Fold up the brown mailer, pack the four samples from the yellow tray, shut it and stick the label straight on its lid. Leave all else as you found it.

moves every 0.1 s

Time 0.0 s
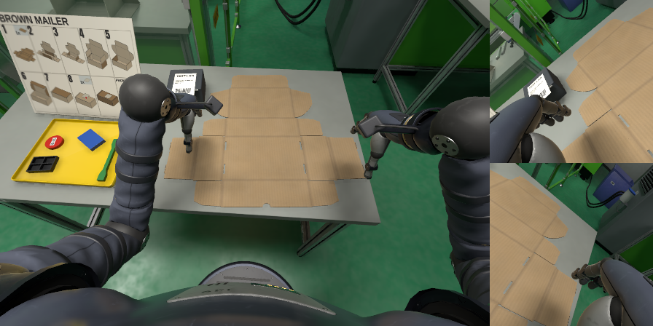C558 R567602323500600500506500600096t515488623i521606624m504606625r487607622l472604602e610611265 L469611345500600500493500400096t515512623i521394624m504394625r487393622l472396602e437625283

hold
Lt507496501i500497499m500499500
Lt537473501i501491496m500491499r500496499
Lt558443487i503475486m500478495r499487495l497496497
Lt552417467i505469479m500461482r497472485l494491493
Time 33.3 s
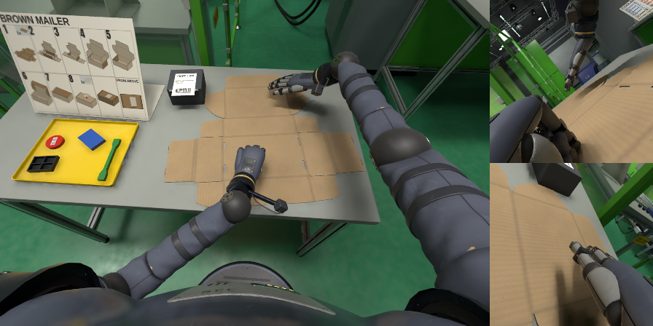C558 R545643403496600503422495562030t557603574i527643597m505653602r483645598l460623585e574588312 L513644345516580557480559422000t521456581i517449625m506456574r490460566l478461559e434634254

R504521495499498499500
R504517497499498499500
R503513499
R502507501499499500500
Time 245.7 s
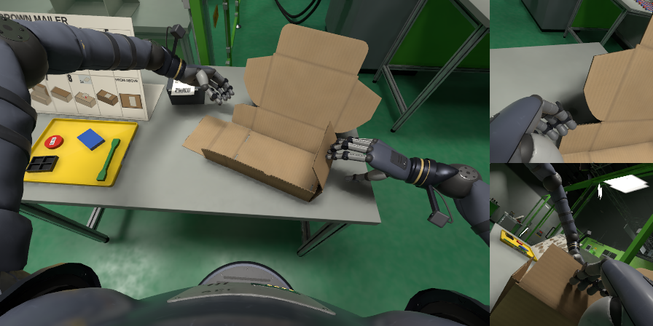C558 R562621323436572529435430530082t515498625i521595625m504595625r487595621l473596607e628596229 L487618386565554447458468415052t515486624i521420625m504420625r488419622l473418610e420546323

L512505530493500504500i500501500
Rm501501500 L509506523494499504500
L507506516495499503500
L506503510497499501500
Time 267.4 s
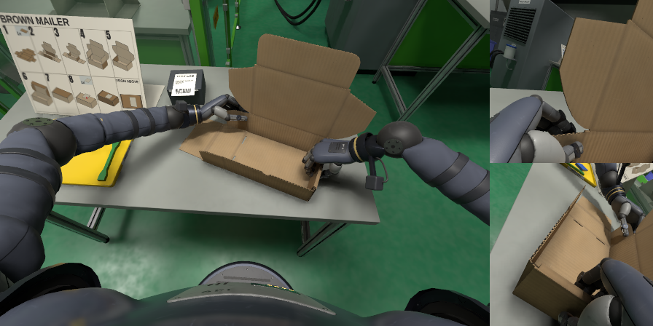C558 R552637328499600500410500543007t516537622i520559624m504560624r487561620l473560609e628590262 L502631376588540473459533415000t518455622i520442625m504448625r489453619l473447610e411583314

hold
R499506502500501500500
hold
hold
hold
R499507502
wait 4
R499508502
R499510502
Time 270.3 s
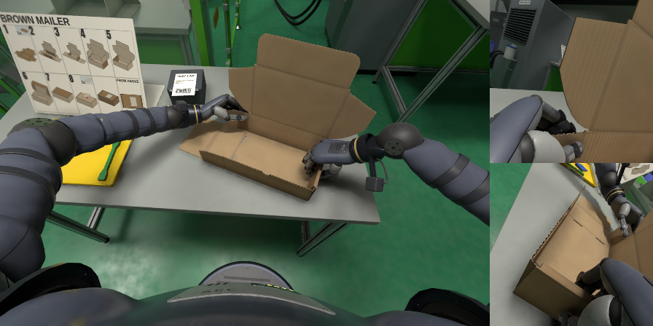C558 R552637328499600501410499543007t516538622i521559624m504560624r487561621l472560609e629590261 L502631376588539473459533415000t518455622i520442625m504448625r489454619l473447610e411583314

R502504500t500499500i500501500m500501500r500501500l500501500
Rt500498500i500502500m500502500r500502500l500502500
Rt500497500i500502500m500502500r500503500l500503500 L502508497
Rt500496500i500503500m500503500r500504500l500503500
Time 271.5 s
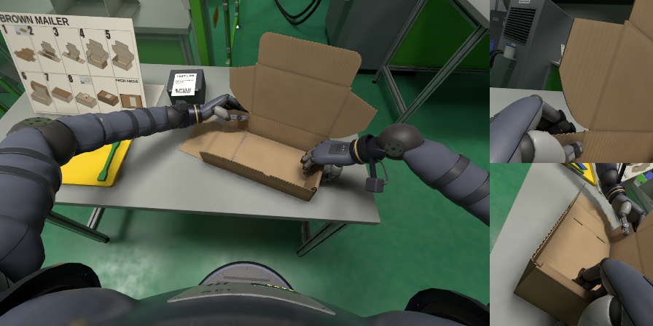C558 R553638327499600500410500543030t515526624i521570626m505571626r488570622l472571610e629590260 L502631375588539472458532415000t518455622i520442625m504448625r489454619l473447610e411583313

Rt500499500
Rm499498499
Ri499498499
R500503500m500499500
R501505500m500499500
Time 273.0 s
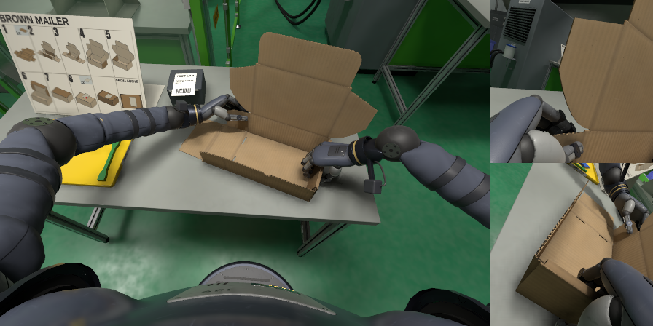C558 R553640327500600500410500543024t515529624i521569625m504567625r488566622l473567610e628591260 L502631375588539472458532415000t518455622i520442625m504448625r489454619l473447610e411583313

Rt500504500l500494500
Rl500494500
Rt500504500l500499499
Rt500504500
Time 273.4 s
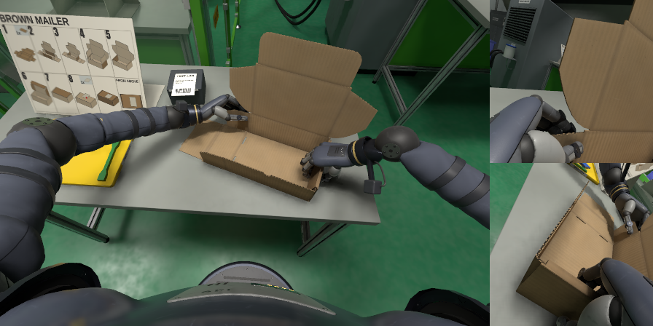C558 R553640327500600500409500542022t515532624i521569625m504569625r488567621l472563610e628591260 L502631375588539472458532415000t518455622i520442625m504448625r489454619l473447610e411583313

hold
Rt500503500
Rt500504500 Lr501504497
Rt499500500m500499500l500501500
R501500500t501514494i499492498m500495498r500498500
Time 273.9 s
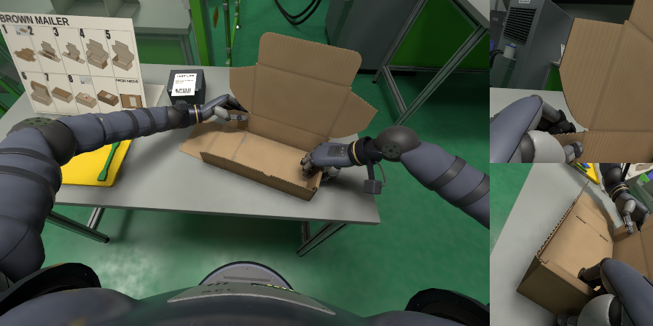C558 R553640327500600500409500542018t515536625i521569625m504569625r488567622l472565609e628591260 L502631375588539472458532415000t518455622i520442625m504449625r489454619l473447610e411583313

Rt503529486i499484496m500491497r500496499 Lr500502498
R501500501t505538478i499479493m501488496r500494498l501499500
R500500501t504534480i500484494m501492497r500495499
R500499502t504531482i500484494m501493498l500498500
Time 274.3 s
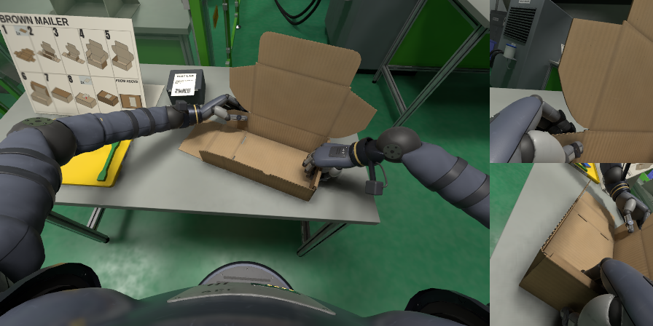C558 R554640326500600500409501542003t516544621i521562624m505563624r488564621l473565609e629590260 L502631375588539472459532415000t518454622i520441625m504448625r489454618l473447610e411583313

R501499501m500492497l500498500
R502499500r500496499
R502500500t503531481i499482493m500490496r500495498l500497500
R502500500t503531482
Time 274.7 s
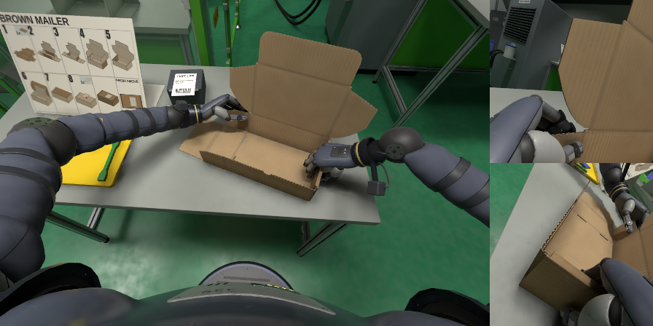C558 R554640326500600500409500542003t516544622i522562624m504563624r487564621l472564609e629590259 L502631375588539472458532415000t518454622i520441625m504448625r489454618l473447610e411583313

hold
L500507498
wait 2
R502501500i498482493l501497499 Lr500501499
hold
R501500500
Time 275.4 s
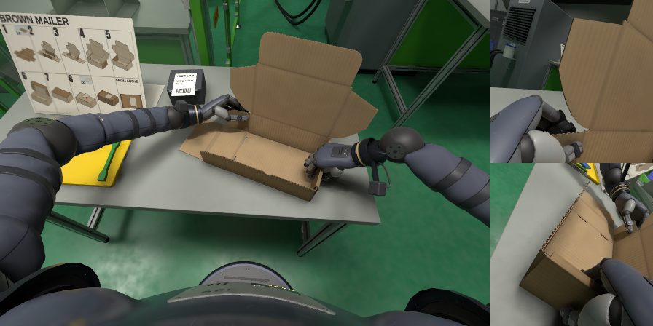C558 R555640326500600500409500542003t516545622i521563624m504563624r487564621l473564609e629589259 L502631375588539472458532415000t518454622i520441625m504448625r489453618l473447610e411583313

hold
Rt503530483l502497499
hold
hold
R502500500m500489496l501498500
hold
R501501500
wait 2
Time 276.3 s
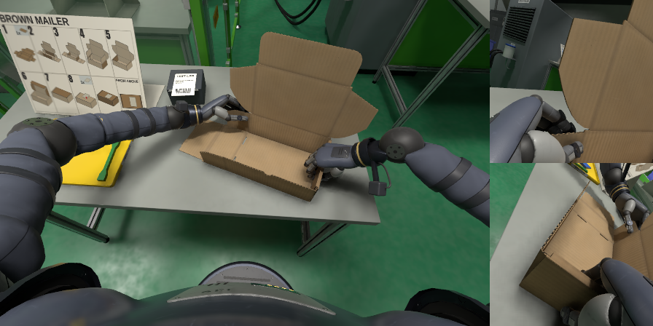C558 R555640326500600500409500542003t516545622i521563624m504563624r488564621l473564609e629589259 L502631375588539472458532415000t518454622i520442625m504448625r489453618l473447610e411583313

Rt502529483m501489495r501494498
hold
R502500500
Lt492470482r500501500
R501500500
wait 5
Rt502528484l501497499
hold
hold
R501502501
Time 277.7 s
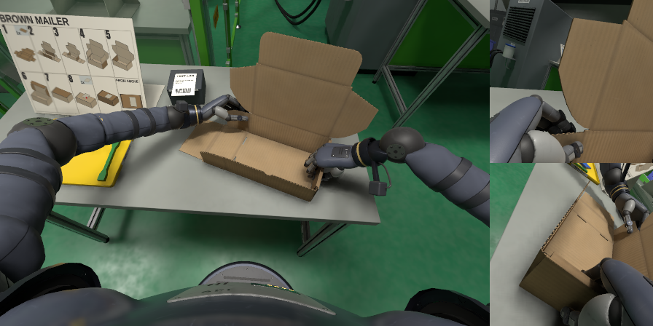C558 R555640326500600500409500542003t516545622i521562624m504563624r488564621l473564609e630589259 L502631375588539472458532415000t518454622i520441625m504448625r488453619l473447610e411583313

R500505501
R499507501
R499508501
R500509501499501500500
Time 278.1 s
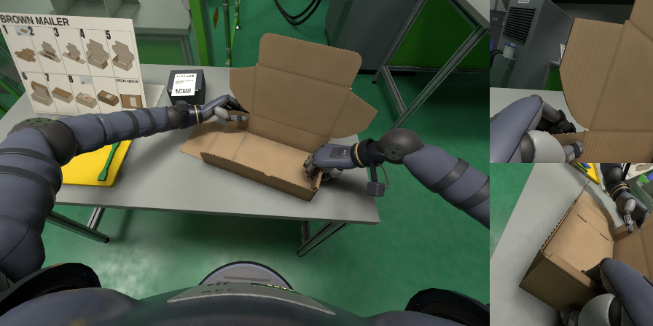C558 R554641327500600501409500542003t516544622i521562624m504563623r488563621l473563609e629590259 L502631375588540472458532415000t518454622i520442625m504448625r488453619l473447610e411583314

R500510501
L500508500
Rt505533479m500492497r500497500l500499500
hold
R500510501
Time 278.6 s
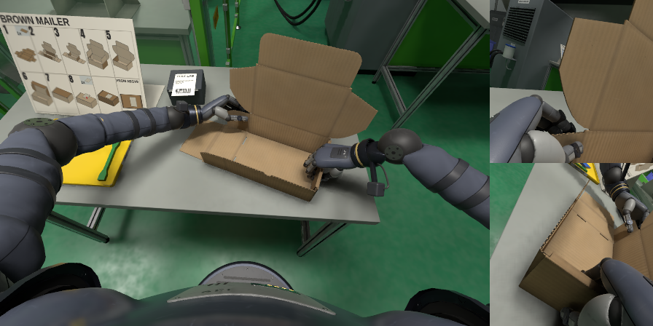C558 R555641327500600501409500542003t516544622i521562624m504563623r488563621l473564609e629590259 L502631375588539472458533415000t518454622i520442625m504448625r488453619l473447610e411583314

R500511501
R500510501
Rt505533480r500495499
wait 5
R500512501
R500514501498501500500
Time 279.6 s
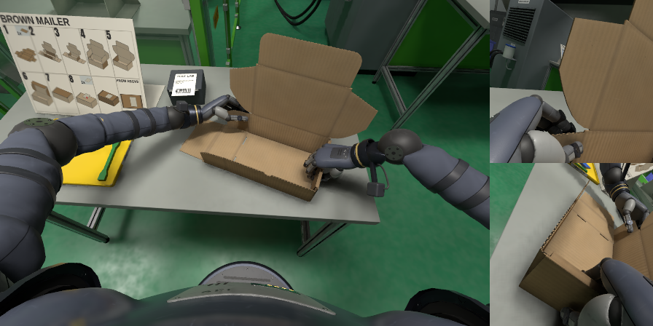C558 R555641327500600501409499542003t516544622i521561624m504563623r487563621l473564609e629590259 L502631375588540472458533415000t518454622i520441625m504448625r488453619l473447610e411583314

R500516501
hold
R500517501497501498500 L500509500
R500517501496501496500
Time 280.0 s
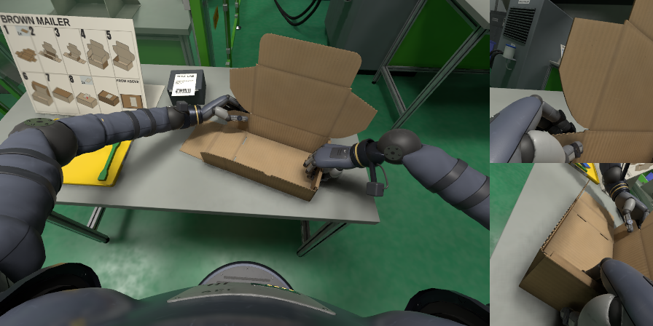C558 R555641327500600501409500542003t516544622i521561624m504562623r487563621l473564609e629590260 L502631376588540472459533415000t518454622i520441625m504448625r488453619l473447610e411584314

R500517501496501495500
R500517501496501495500
R500517501495501495500
R500517501495501495500
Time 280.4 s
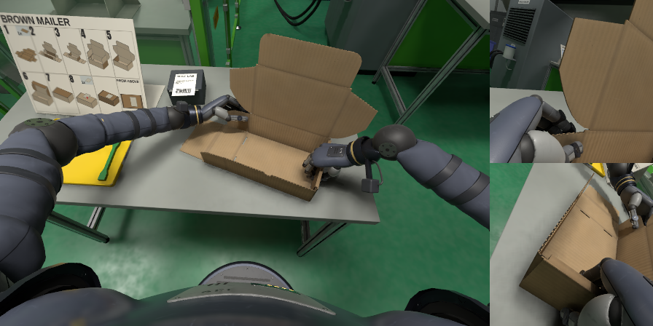C558 R555641327506600498410506543003t516543622i521561623m504562623r487563621l473563609e628591263 L502631376588539472459533415000t518454622i520441625m504448625r488453619l473447610e411584314

R500517501495501495500
R500517501496501495500
R501517501496500495500
hold
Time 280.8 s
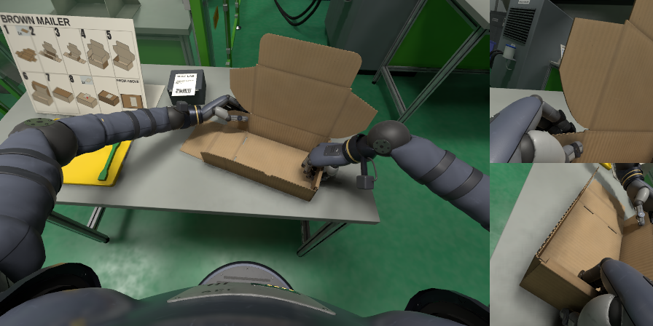C558 R554641327512599495410513542003t516543622i521561623m504562622r487562621l473563609e626592265 L502631376588539472459533415000t518454622i520441625m504448625r488453619l473447610e411584314

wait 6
R502516500t503528485i500488496m500495499
R502515500t502523489i500491498m500497500r501497499
R502514500t502519492i500493499r500498500l499500500
Rt501516493i499495499m500498501
R502513500498501499500t501515494i499496499m500499501r500499500
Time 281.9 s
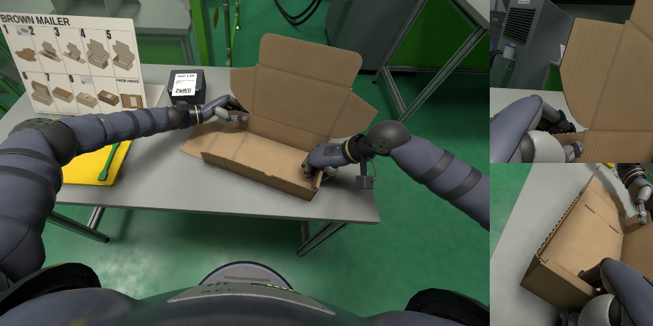C558 R554642327512599494410513542004t516542622i521561624m504563624r487563621l473563609e626592265 L502631375588539472458533415000t518454622i520441625m504448625r488453619l473447610e411583314

Rt501513495
R502511500t501512496i500497499
R502512500t501511496
R501512500
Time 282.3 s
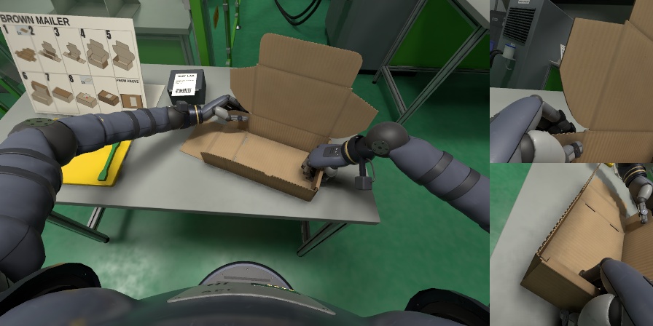C558 R554643327512599494411513543005t515542623i521561623m504562624r488563621l472563609e626592265 L502631375588539472458533415000t518454622i520441625m504448625r488453619l473447610e411583314

R502512500t501511496i500498500m500499500
R502513500t501510496
hold
hold
R503514500
Li500523489r500500501
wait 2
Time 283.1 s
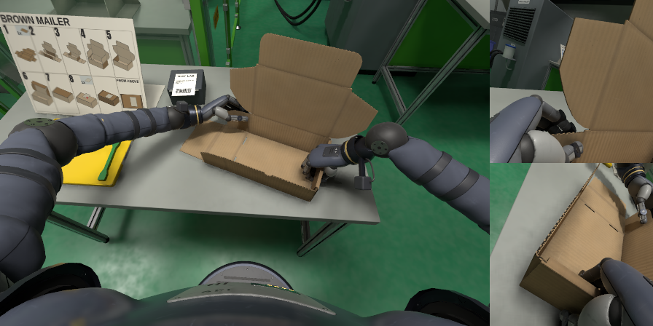C558 R554643327511599495411512543005t515541623i521560623m504561623r488562621l472563609e626593265 L502631375588539472458533415000t518454622i520441625m504448625r488453619l473447610e411583314

Lr500502499
R503514499
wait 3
L499509500
L499509499r501503499
L499510498
L498510498
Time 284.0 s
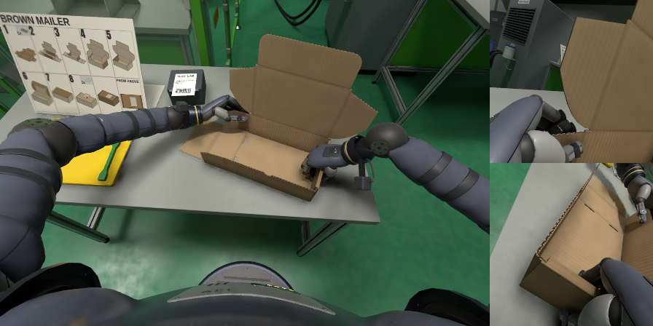C558 R554643327511599495411512543005t515541623i521560623m504561623r488562621l472563609e626593265 L502631375588539472458533415000t518454622i520441625m504448625r488453620l473447610e411583314

L498510497
L498510497
L499510497
hold
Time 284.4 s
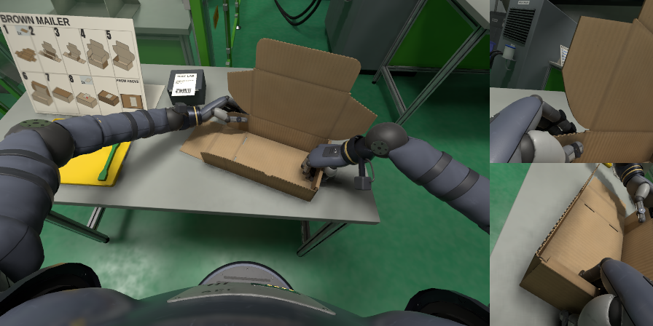C558 R554643327511599495411512543005t515541623i521560623m504561623r488562621l472563609e626593265 L502631374588539472459533415000t518455622i520442625m504448625r489453620l473447610e410584313

hold
hold
L499511499498500502500
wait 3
R503512499t502520492i500495499m500498500r500498500l500499500
R503510499t504531483i500488496m500495498r500496499
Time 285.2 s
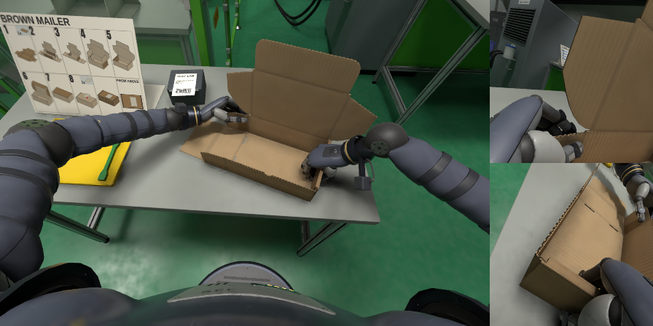C558 R554643327511599495411512543005t515541623i521560623m504562623r488562621l472563609e626593265 L502631374588539472459533415000t518455622i520442625m504448625r489453620l473447610e410583313

R503509499t505533482i500487496m501494498 L499510500
R502508500
R502507500r501495498 L499510499
Ri499486495
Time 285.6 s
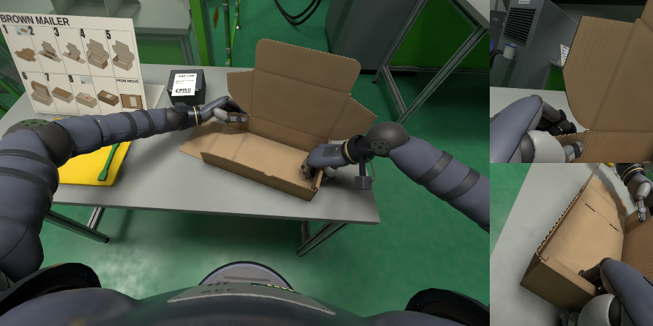C558 R554643327512599494411513543004t516542623i521561623m505562624r488562621l472562609e626592265 L502631374588539472458533415000t518455623i520442625m504448625r489453620l473447610e409583313

Rt504531482m500493497
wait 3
L499509500t495484492i500511495m501509495r500502499
L499507500499500501500t499500500i500501500m500501500r500501500
Lt500501500i500498500m500499500r500498500l500498500
Lt499503500i500497500m499498500r500497500l500497500
Lt498504500i500497500m500497500r500495500l500495500
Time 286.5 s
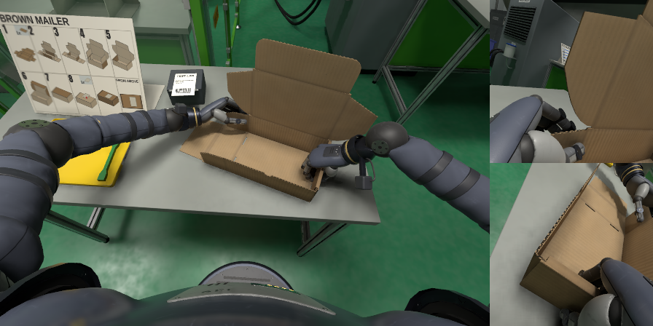C558 R554643327512599494410513543004t516542623i521560623m505562623r488562621l472562609e626592264 L501632373587540472458532415001t519457623i521438625m504445626r488450620l473445610e409583312

R502506499 Lt498511501i500492500m500490500r500490501l499489500
Rr500496499 Lt498520501i500484500m500479499r500480501l500485500
Lt498522501i500483500m500483499r500477501l500483500
L500500501t498516501i500490501m500486500
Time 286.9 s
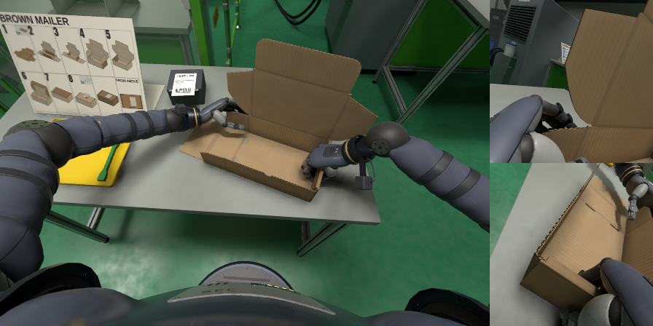C558 R554643326512599494410513543004t516543623i521561623m505562623r488562621l472562609e626592264 L501633373587540472458532415038t517477624i521422625m504426625r488429621l473428610e409584312

Lt498509500i500499500m500495500r499490500l500490499
hold
R502507499
Lt500501500
hold
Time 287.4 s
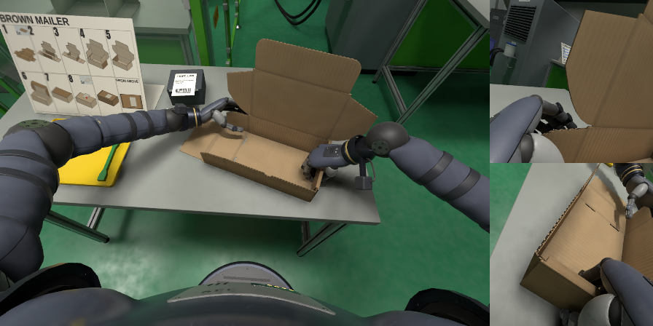C558 R554643326512599494410513543004t516543623i521561623m505562623r488562621l472562609e626592264 L501633373587540472458532415045t515483624i521424625m504423625r487423621l473420609e409583312

hold
hold
hold
L501502501
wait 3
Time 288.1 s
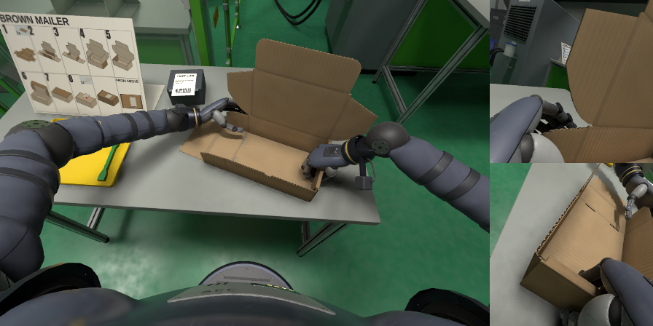C558 R554643326512599494410513543004t516543623i521561623m505562623r488562621l472562609e626592264 L501633373587540472458532415045t515483624i521424625m504423625r487423621l473420609e410584312

L494495503
L485489506501500500500
Rm500493498l501500500 L477483508502500500500
L474480508503500500500
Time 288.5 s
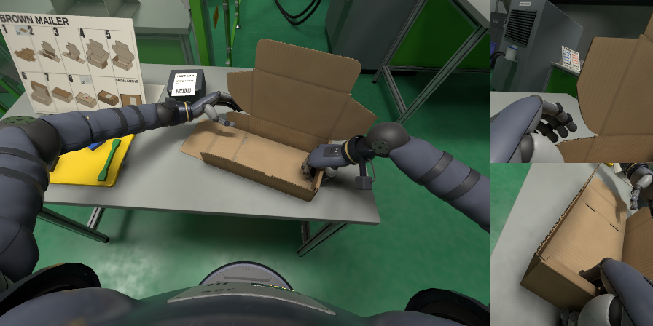C558 R554643326512599494410513543004t516543623i521561623m504562624r488562621l473562609e626592264 L494627376587540473458534415045t515483624i521424625m504423625r487423621l473420609e406580312

L479483506508501502500
L488488503513501504500
L493491501515501504500
L493493500516501504500
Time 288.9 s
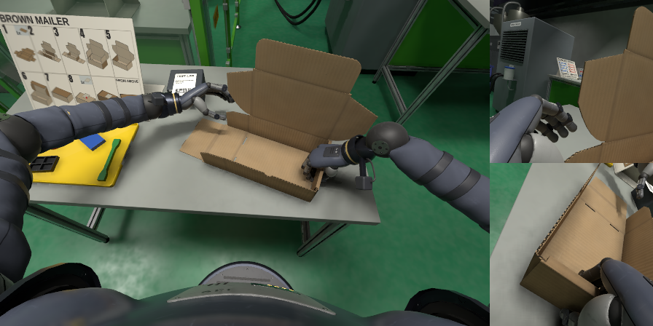C558 R554643326512599494410513543004t516543623i521561623m504562624r488562621l473562609e626592264 L488622377585550481455547424045t515483624i521424625m504423625r487423621l473420609e401577310

L494494499515502505500
L494494500515502505500
R502506499 L495494500516501504500
L495496499516501504500
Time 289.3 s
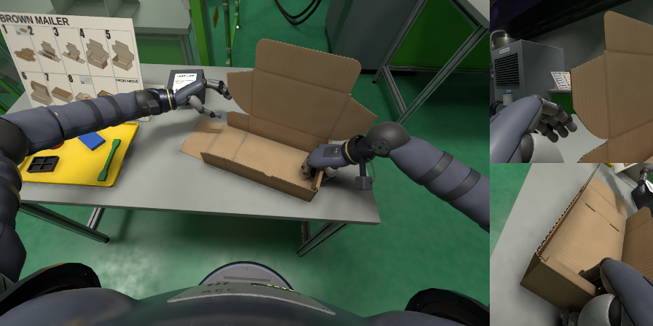C558 R554643326512599494410513543004t516543623i521561623m504562624r488562621l473562609e626592264 L485620377581559492450561438045t515483624i521424625m504423625r487423621l473420609e397576307

L496496498515501504500
L495496499515501504500
L496496498515501505500
L496496498515501505500
